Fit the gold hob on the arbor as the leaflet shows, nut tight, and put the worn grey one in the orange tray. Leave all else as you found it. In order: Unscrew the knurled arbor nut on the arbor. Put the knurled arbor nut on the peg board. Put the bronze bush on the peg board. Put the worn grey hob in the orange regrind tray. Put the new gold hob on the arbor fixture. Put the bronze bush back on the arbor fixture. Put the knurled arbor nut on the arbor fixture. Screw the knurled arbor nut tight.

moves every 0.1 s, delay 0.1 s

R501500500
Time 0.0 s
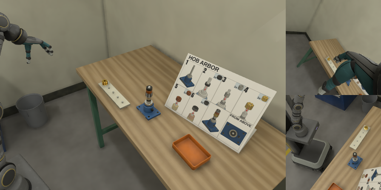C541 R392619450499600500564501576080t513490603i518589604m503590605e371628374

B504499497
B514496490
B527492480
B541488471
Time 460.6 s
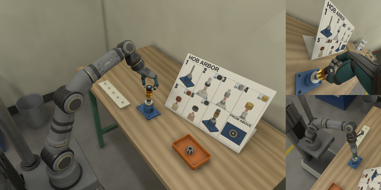C541 R513654443499600501594501466024t513520604i520557605m506558605e437630393

R500500500500507500500
R500500500
hold
hold
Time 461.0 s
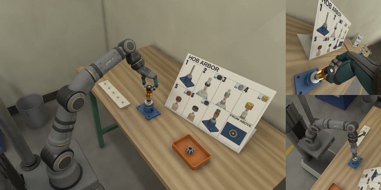C541 R513654443500600501591501458024t514520604i520557605m506558605e438632396

hold
Rt500503500i500498500m500498500
Rt500499500i500499500m500499500
Ri500501500m500501500
Rt500498500i500502500m500502500
Rt500498500i500503500m500503500
Rt500497500i500503500m500503500
Rt500497500i500505500m500505500
hold
Rt499498500m500502500
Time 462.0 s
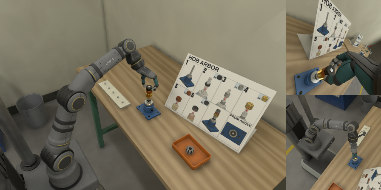C541 R513654443499600501591501458032t514517604i520562606m506562606e438632396

hold
R500499499500499500500
R500499499500496500500
R500499500500491500500
R501500500500486500500
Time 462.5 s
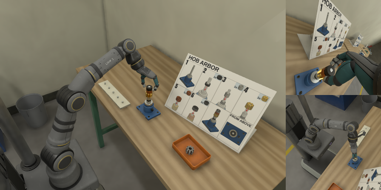C541 R513654443499600501591501459037t513515604i520564606m506564606e438632396

R501499500500482500500
R501499500500479500500
R501499500500477500500
R501500500500476500500
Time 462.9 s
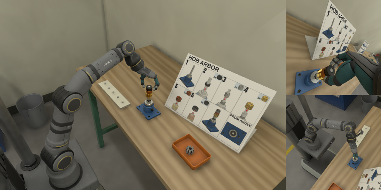C541 R513654443499600501597501477037t513515604i520564606m506564606e435629392

R501500499501476500500
R500500499501476500500
R501500499501476500500
R501500500500476500500
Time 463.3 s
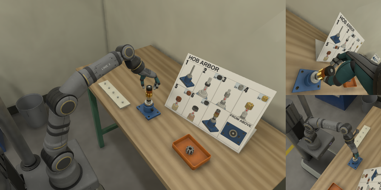C541 R513654443499600501600501505037t513515604i520564606m506564606e432627386

R501500500500476500500
R501499499500476500500
R501499499500476500500
R501500500500476500500
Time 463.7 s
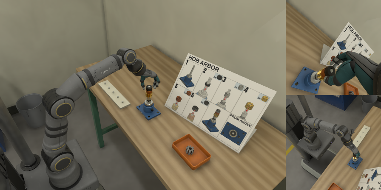C541 R513654443499600500595501532037t513515604i520564606m506564606e431626383

R501500500500476500500
R501500500500476501500
R501499500500476501500
R501499500500476501500
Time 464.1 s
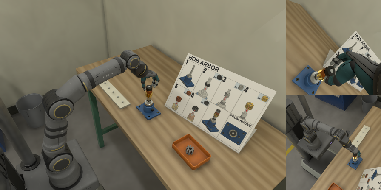C541 R513654443499600500582501557037t513515604i520564606m506564606e431626382

R500500499500476500500
R500500499501476500500
R499500499501476500500
R500500499500476500500
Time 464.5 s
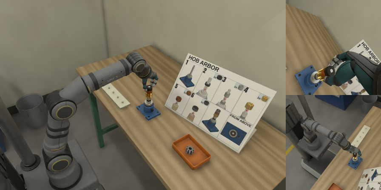C541 R513654443499600499563501578037t513515604i520564606m506564606e434626382

R500500499500477500500
R500500499500479500500
R501500499500482500500
R501500499500485500500
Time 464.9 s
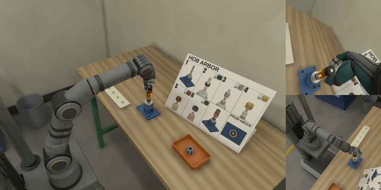C541 R513654443499600499539501592037t513515604i520564606m506564606e439628382

R501500500500490501500
hold
hold
hold
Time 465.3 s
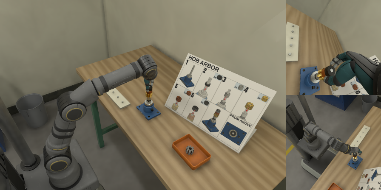C541 R513654443499600499526501596037t513515604i520564606m506564606e442629383

R501500499500500500500t500505500i500494500m500494500
hold
Rt500505500i500494499m500494499
Rt500504500i500494499m500494499
